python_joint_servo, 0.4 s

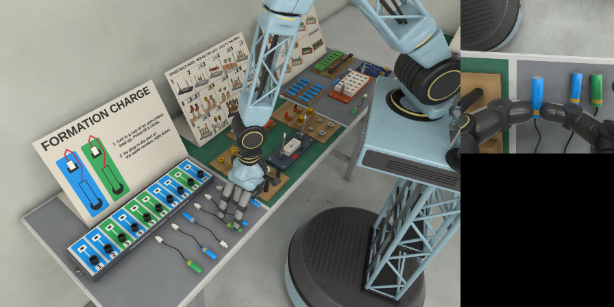R joints -34 42 4 127 3 14 -38, 440 307 44, -7 2 -100, 31 95 0, 6, tips 0 -17 158, 30 100 173, 0 13 160, -30 100 173. Torso joints 581. Base. Camera 245 956 915, 27 -66 -70, -92 -38 1
arm.servo_j([-0.587, 0.732, 0.067, 2.212, 0.052, 0.240, -0.668])
arm.gripper.move(0.006)
arm.move_thumb(0.000, -0.017, 0.158)
arm.move_index(0.030, 0.100, 0.173)
arm.move_middle(0.000, 0.013, 0.160)
arm.move_ring(-0.030, 0.100, 0.173)
torso.move(0.581)
base.move(0.000, 0.000, 0.000)

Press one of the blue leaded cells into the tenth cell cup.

arm.servo_j([-0.606, 0.717, 0.053, 2.217, 0.050, 0.242, -0.657])
arm.gripper.move(0.000)
arm.move_thumb(0.000, -0.014, 0.157)
arm.move_index(0.030, 0.100, 0.174)
arm.move_middle(0.000, 0.009, 0.158)
